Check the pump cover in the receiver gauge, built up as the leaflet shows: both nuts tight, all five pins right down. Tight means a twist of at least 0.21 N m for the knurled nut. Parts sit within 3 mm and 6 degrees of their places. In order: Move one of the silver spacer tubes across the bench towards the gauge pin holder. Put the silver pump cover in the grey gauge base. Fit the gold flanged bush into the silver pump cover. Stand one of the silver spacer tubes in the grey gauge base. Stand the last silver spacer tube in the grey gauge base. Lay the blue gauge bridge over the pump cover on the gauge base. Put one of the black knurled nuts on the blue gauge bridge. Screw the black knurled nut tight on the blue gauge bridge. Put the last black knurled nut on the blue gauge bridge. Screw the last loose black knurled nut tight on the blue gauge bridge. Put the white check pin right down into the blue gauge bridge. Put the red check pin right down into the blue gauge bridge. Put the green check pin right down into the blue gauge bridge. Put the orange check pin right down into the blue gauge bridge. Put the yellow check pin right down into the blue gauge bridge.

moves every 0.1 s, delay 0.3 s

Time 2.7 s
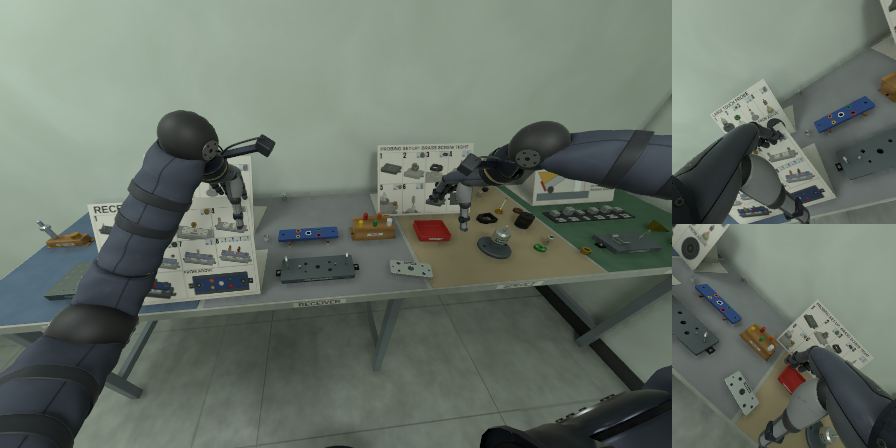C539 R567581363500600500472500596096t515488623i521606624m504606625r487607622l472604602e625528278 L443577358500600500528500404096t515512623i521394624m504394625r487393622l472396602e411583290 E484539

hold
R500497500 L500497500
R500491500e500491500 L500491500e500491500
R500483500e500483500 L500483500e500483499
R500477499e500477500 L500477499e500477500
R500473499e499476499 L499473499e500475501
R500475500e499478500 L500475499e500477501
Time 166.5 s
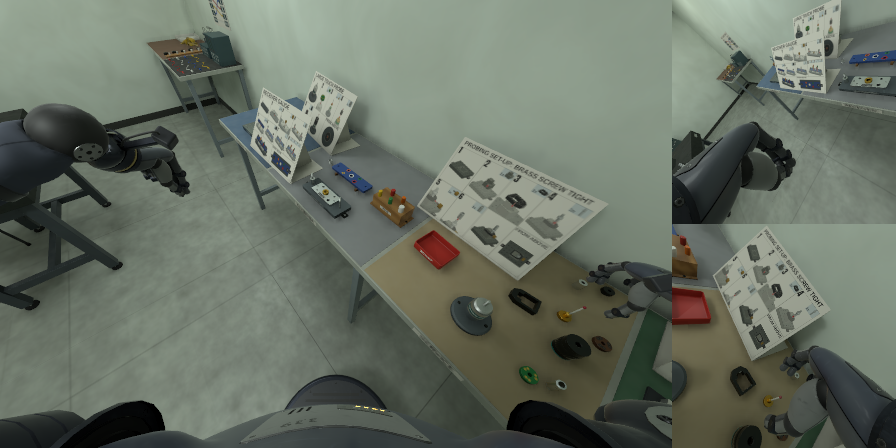C550 R647620301500600500534500594066t515506624i524587625m506588625r490540566l478539560e630522216 L410588349500600500518500402000t515455623i524450625m506449625r490457556l478458551e365549260 E500550

R498499502 B504500493
R497499502 L497501500 B515500500
B530500502
B544500501
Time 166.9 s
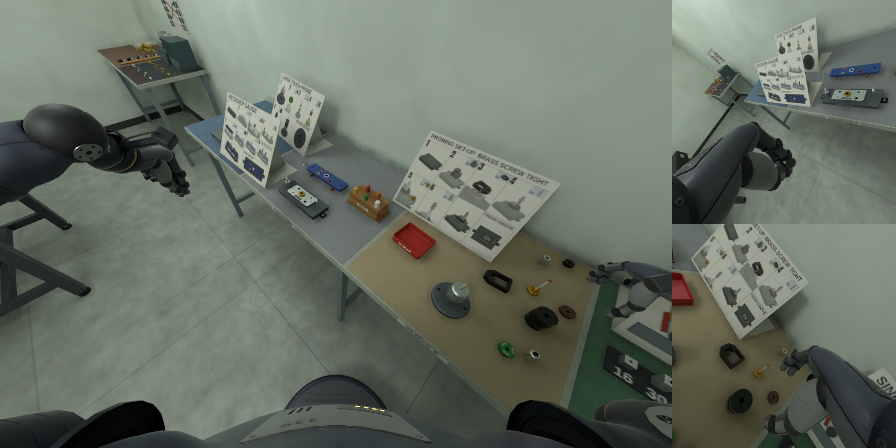C550 R646620302500600500534500594066t515506624i524587625m506588625r490540566l478539560e630522217 L409588349500600500518500402000t515455623i524450625m506449625r490457556l478458551e364549260 E500550

R501503507 B551500501
B551500501
B542500501
B528500500
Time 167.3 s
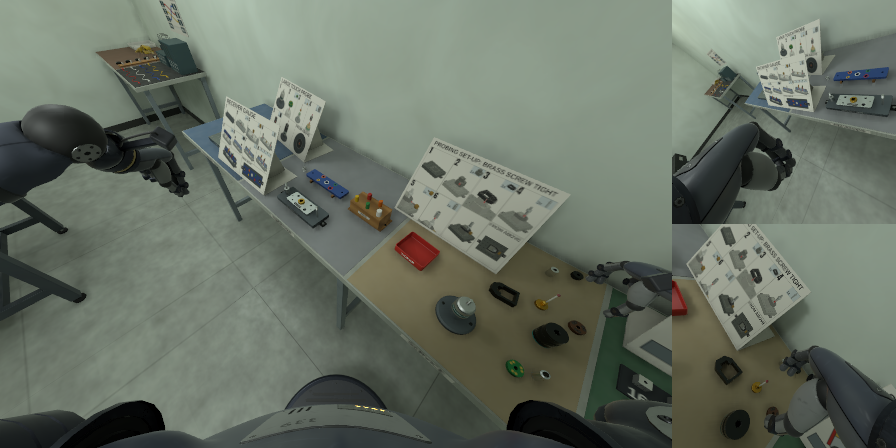C550 R646620302500600500534500594066t515506624i524587625m506588625r490540566l478539560e630522215 L409588349501600501518501402000t515455623i524450625m506449625r490457556l478458551e365550258 E500550

B512500500
hold
hold
hold
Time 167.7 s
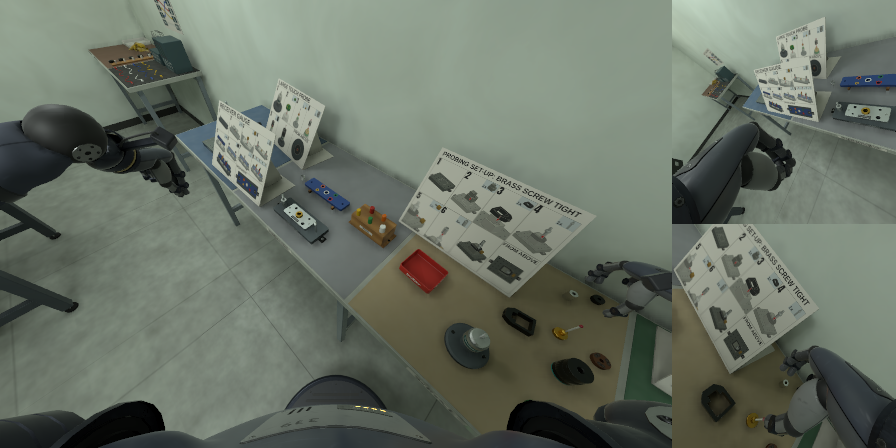C550 R646621301500600499534501594066t515506624i524587625m506588625r490540566l478539560e630522214 L409589348501600500518500402000t515455623i524450625m506449625r490457556l478458551e365549257 E500550

hold
hold
hold
hold
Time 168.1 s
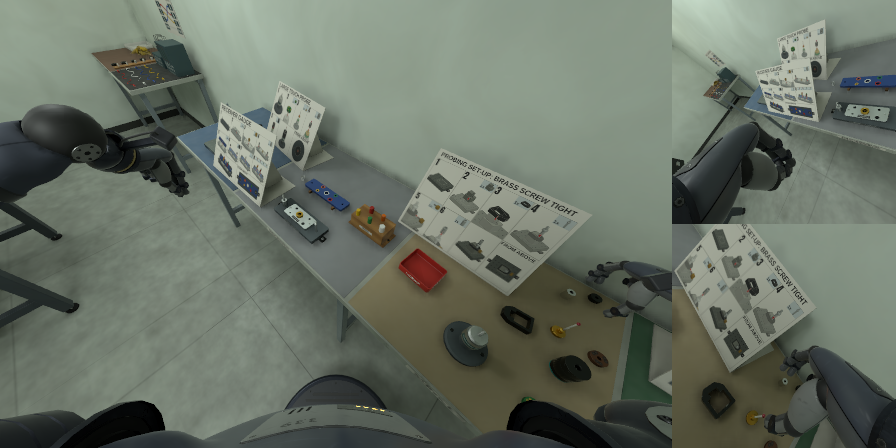C550 R646620302500600500534500594066t515506624i524587625m506588625r490540566l478539560e630522218 L409588349500600501518501402000t515455623i524450625m506449625r490457556l478458551e364550260 E500550

hold
hold
R514501510t500502500m500499500
R529502518t500506500i499497500m500497500r500500499l501500499
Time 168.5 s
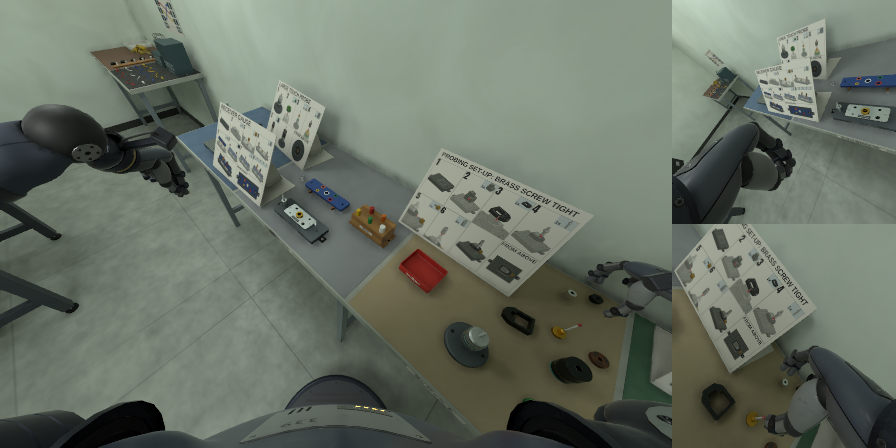C550 R646620302500600500534500594066t515506624i524587625m506588625r490540566l478539560e630522217 L409588349500600500518500402000t515455623i524450625m506449625r490457556l478458551e365549260 E500550

R539507523t500503500i500497500r500500501l501500500
R543511526t500504500i500498500r500499500
R542518527t500509500i500495500m500495500r500500498l500500498
R539525525t500504500m500495500r500500501l499500500
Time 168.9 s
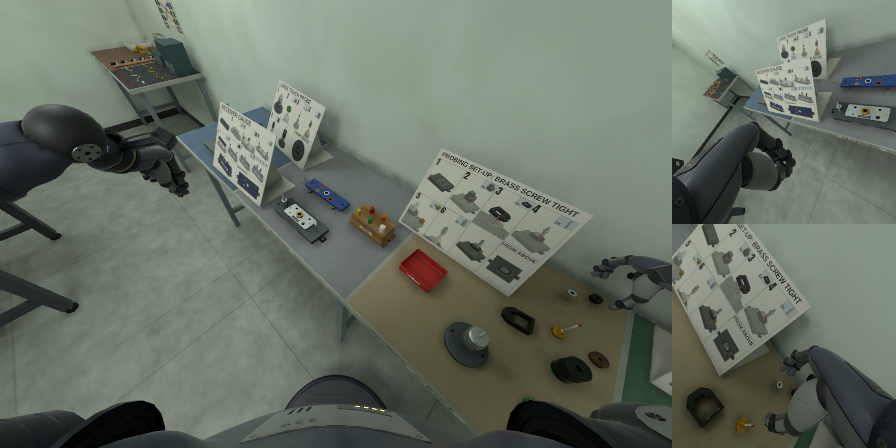C550 R657622308500600499534501594060t515510624i524585625m506585625r490540565l479539559e633524224 L409588348501600500518500402000t515455623i524450625m506449625r490457556l478458551e365549260 E500550

R532535520500501499500t500504500i500495500m500495500r500500501l500500501
R525542515t500503500i500495500m500495500l500500501
R516546509i500495500m500495500
R509544504t500503500i500498500m500498500r500500499
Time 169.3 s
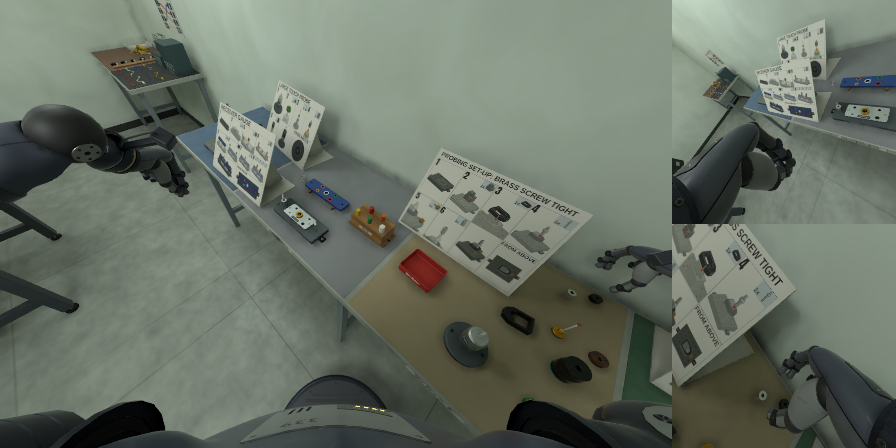C550 R671630318499600500534501594051t515515624i524581625m506581625r490540565l478539559e637539231 L409588349500600501518500402000t515455623i524450625m506449625r490457556l478458551e364549260 E500550

R504537500t500509498i500495499m500496499r500500498l500500498
R501527499t500501500i500498500m500499500r500501500l501500500
R500514499t500507499i500495499m500495499r500500499l501500499
Rt500497501i500500501m500500501r500500501l500500501
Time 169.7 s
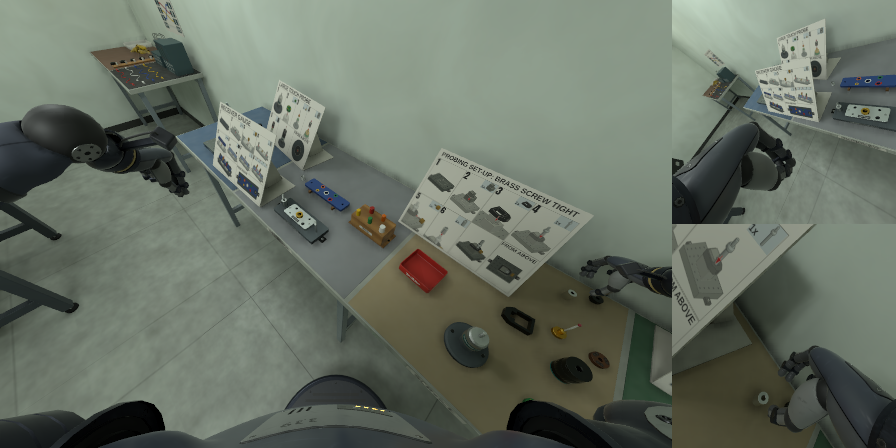C550 R677650321500600499535501594041t515520624i524576625m506576625r490540565l478539559e639556242 L409588349500600500518500402000t515455623i524450625m506449625r490457556l478458551e364549260 E500550

R500500500i500501500
Rl500500501
hold
Rt500499500
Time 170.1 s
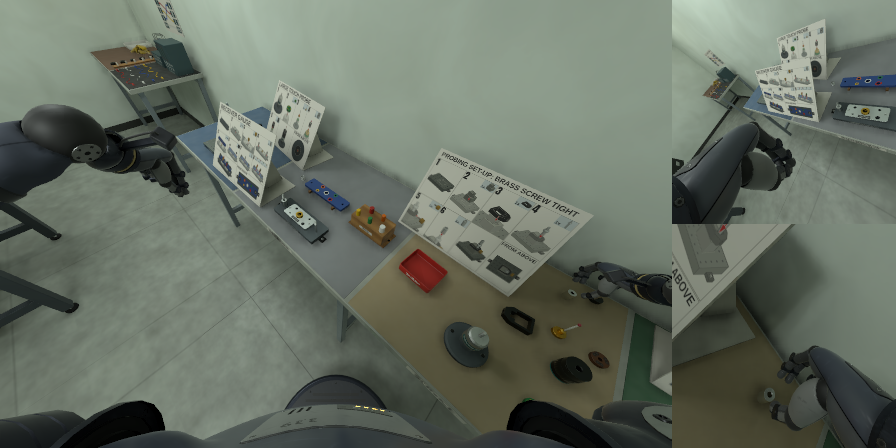C550 R677654321500600500535500594036t515523624i524573625m506573625r490540565l479539559e639558243 L409588349500600500518500402000t515455623i524450625m506449625r490457556l478458551e364549260 E500550

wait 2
R499508500
R499516500
R499519499
R501516500501500500500
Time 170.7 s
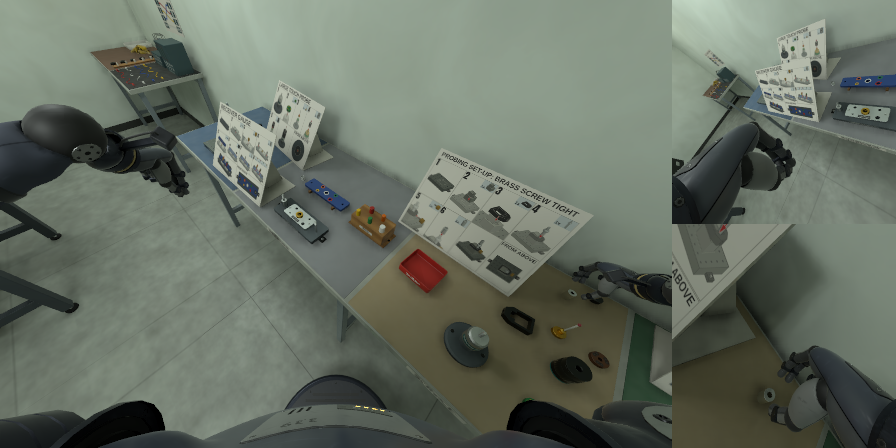C550 R677655321500600500535500594040t515520624i524574625m506574626r490540566l479539560e639559244 L409588349500600500518500402000t515455623i524450625m506449625r490457556l478458551e365549260 E500550

R500513500
R499510500
R499505499
hold
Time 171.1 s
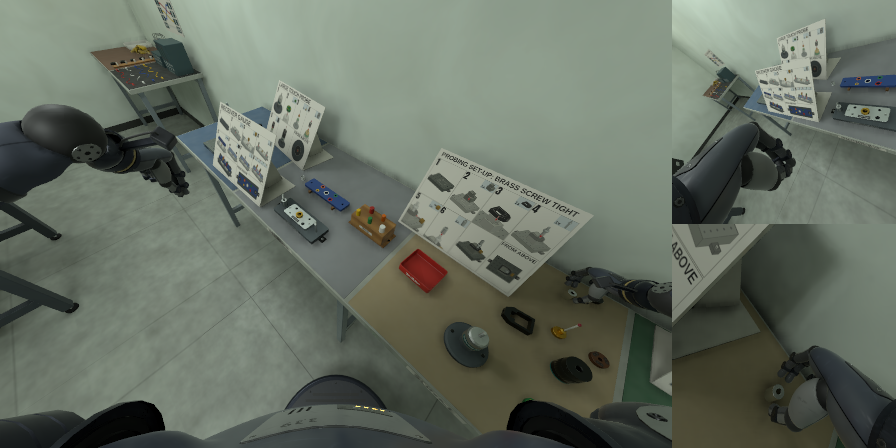C550 R677662321500600500535500594040t515520624i524574625m506574626r490540566l479539560e638563245 L409588349500600500518500402000t515455623i524450625m506449625r490457556l478458551e364549260 E500550

hold
R500500500t500505500i500497500m500495500
Ri500496500m500494500
Rt500505500i500496501m500494500
R500500500t500504500i500496500m500494499
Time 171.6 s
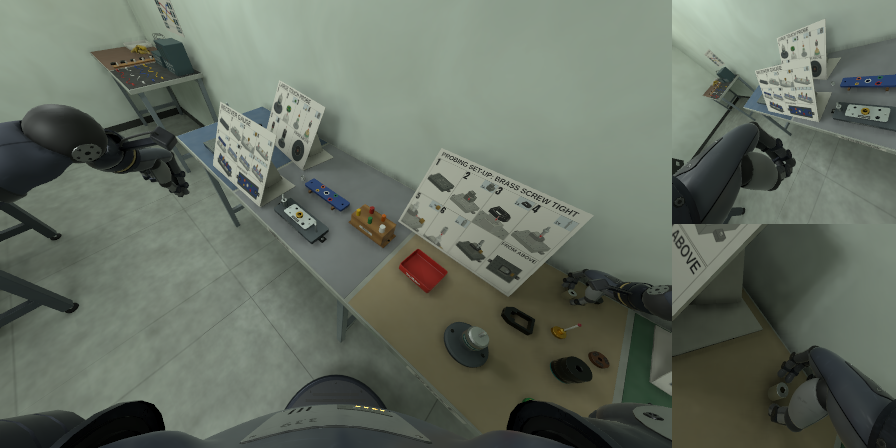C550 R677663321500600500535500594040t515520624i524574625m506574626r490540566l479539560e638565246 L409588349500600500518500402000t515455623i524450625m506449625r490457556l478458551e364549260 E500550

Rt500504500i500495500m500494500
Rt500504500i500494500m500494500
Rt500505500i500495500m500495500
Rt500505500i500495500m500494500
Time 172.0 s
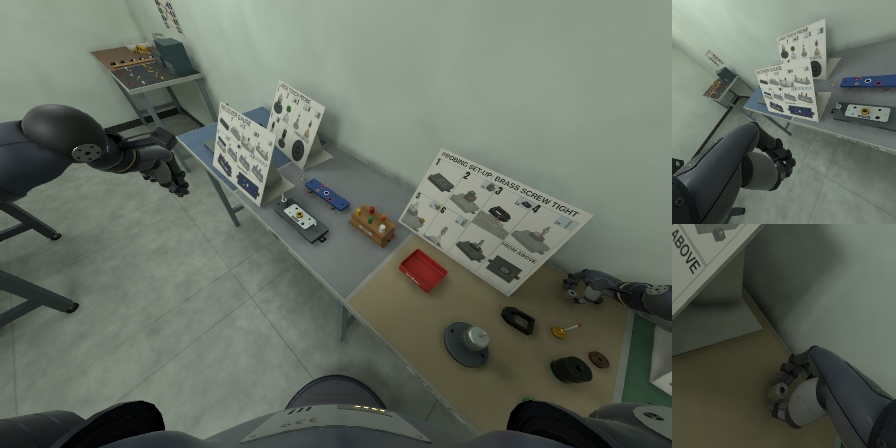C550 R677664321500600500535500594028t515525624i524570626m506567626r490540566l479539560e638565246 L409588349500600500518500402000t515455623i524450625m506449625r490457556l478458551e364549260 E500550

Rt500502500i500494500m500499500
Rt500499500i500495500
Rt500503500i500499500m500497499
Rt500510498i499498499m500494498r500500499l500500499
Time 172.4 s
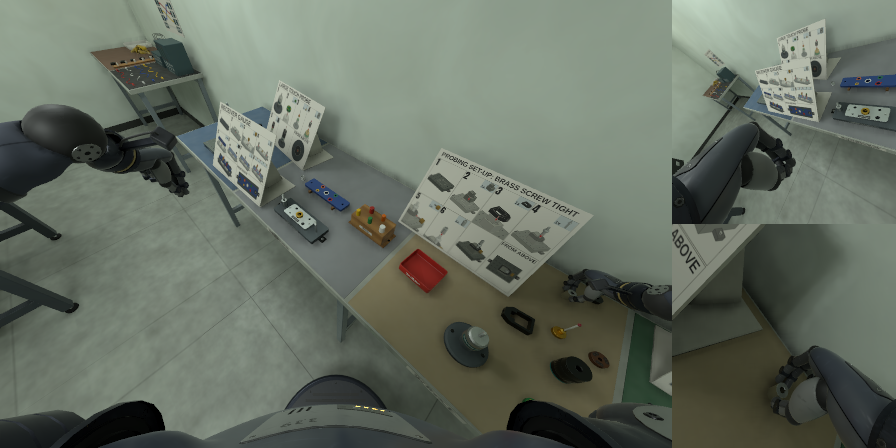C550 R677664321500600500535500594018t515530625i524563626m506561626r490540566l479539560e638565246 L409588349500600500518500402000t515455623i524450625m506449625r490457556l478458551e364549260 E500550

Rt501516496i499496498m500492497r500500497l500500497
Ri499494498l501500497
Rt501515496i499493498m499492497r500500497
R500497500m499491497r500500497l501501498
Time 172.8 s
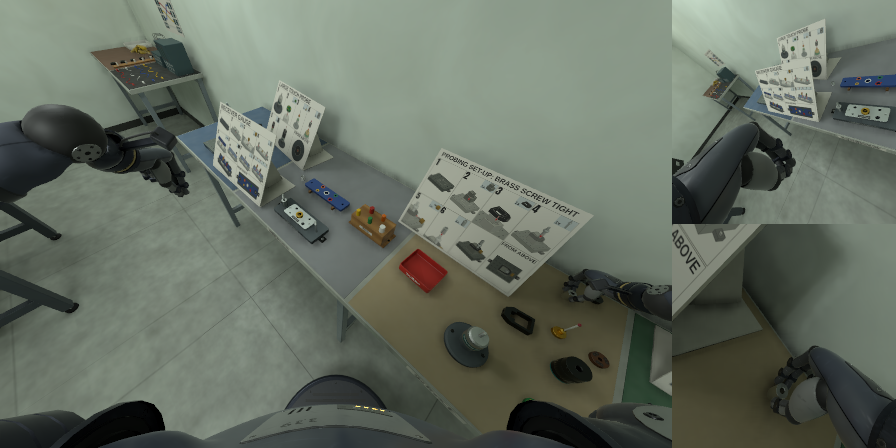C550 R677663321500600500535500594016t515530625i524561626m506560626r490540566l479539559e638565246 L409588349500600500518500402000t515455623i524450625m506449625r490457556l478458551e364549260 E500550

R500483500t501515495l501500498
R500466499r500500497l500500498
R499452499500499500500t500517494i499492497m500491496r500500497l500500498
R497445500500497500500t500518494i499491497m500490495l500500498
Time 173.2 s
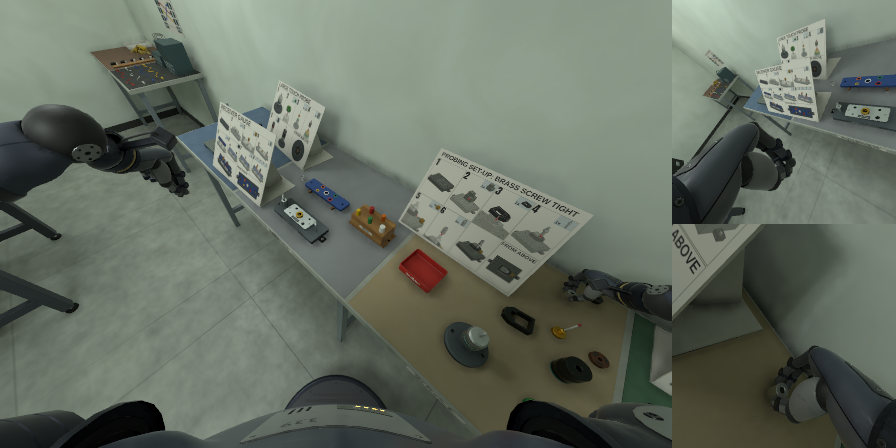C550 R677663321500600500535500594014t516531625i524560626m506560626r490540562l479540556e638563245 L409588349500600500518500402000t515455623i524450625m506449625r490457556l478458551e364549260 E500550

R495443501500496500500t500519494r500501498l500501498
R492445502500495501500r500501498l500501498
R487447505500494501500
R482449507500494501500e497482483
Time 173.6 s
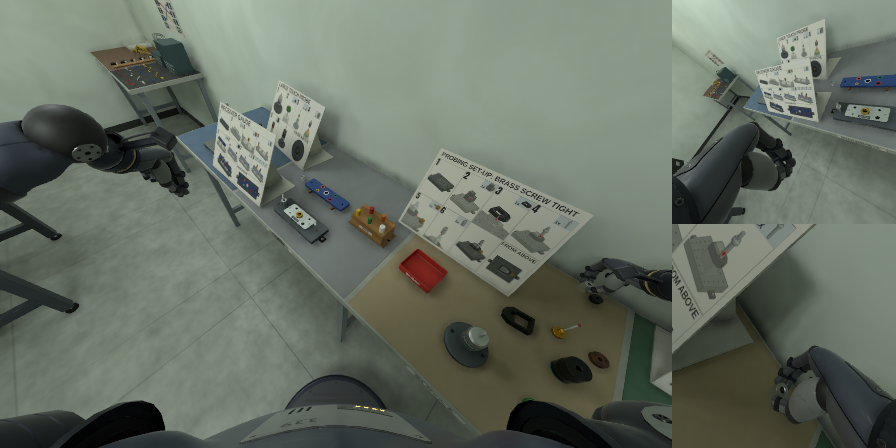C550 R676645321500600501533499594013t516532625i524560625m506560626r490540559l479540553e639553240 L409588349500600500518500402000t515455623i524450625m506449625r490457556l478458551e364549260 E500550

R476451508500494501500r499501499l500501499e497486485
R471453509500493500500
R465457511500493500500
R462462513500494501500r500502499
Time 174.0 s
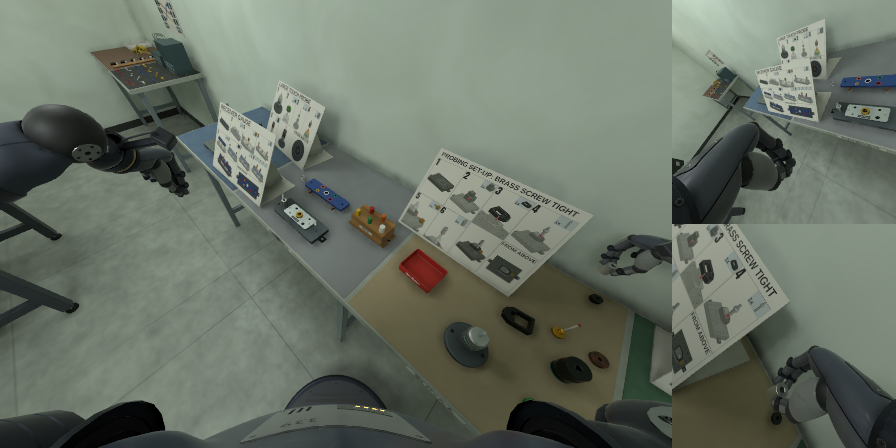C550 R671622323500600500525500597013t516532625i525560625m506560626r490541557l479541552e638542232 L409588349500600500518500402000t515455623i524450625m506449625r490457556l478458551e364549260 E500550

R458468514500494501500
R455473515500494500500
R453478516500494500500
R451482516500494501500
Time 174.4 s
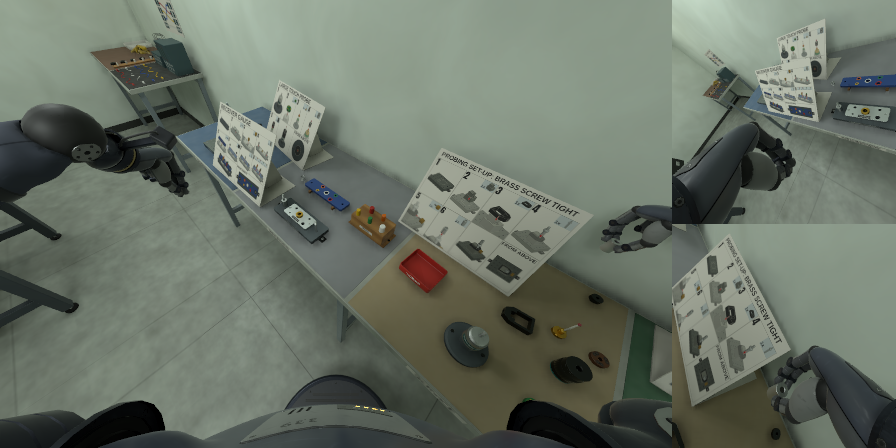C550 R657604327500600501516499599013t516532625i525560625m506560626r490542556l478542551e637537228 L409588349500600500518500402000t515455623i524450625m506449625r490457556l478458551e365549260 E500550

R449486516500495501500
R448489516500495500500
R447493516500495500500
R447495516500495501500
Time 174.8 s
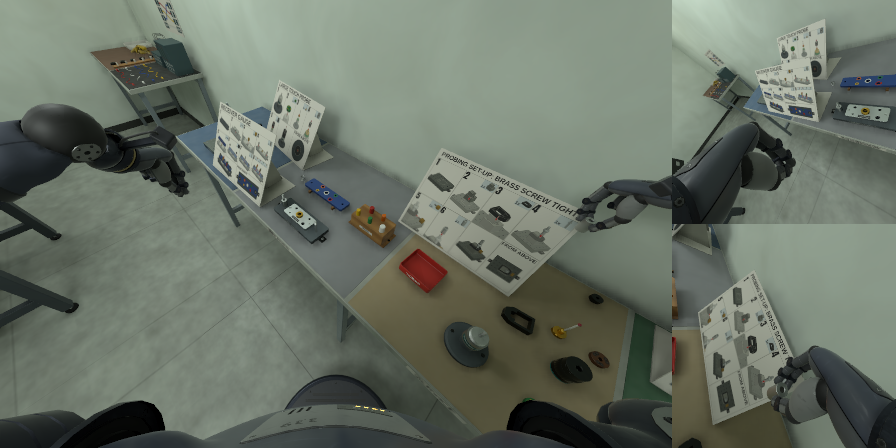C550 R637594334500600501507499600013t516532625i525560625m506560626r490543556l478542551e637537230 L409588349500600500518500402000t515455623i524450625m506449625r490457556l478458551e364549260 E500550

R447497517500496501500
R447498518500496500500
R447499519500495500500e491543547
R447500519500495500500
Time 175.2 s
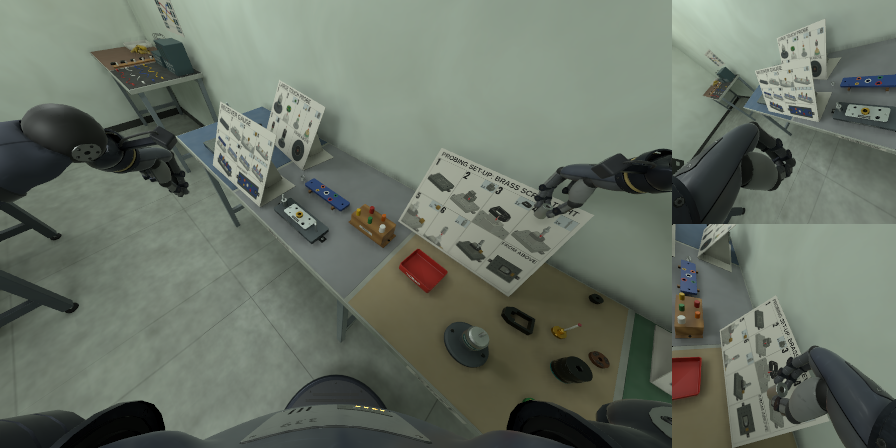C550 R614590340500600500500500600013t516532625i525560625m506560626r490543556l478542551e639548239 L409588349500600500518500402000t515455623i524450625m506449625r490457556l478458551e365549260 E500550

R447500519500496500500
R447500518500496500500
R447498517500495500500
R447498516500495500500
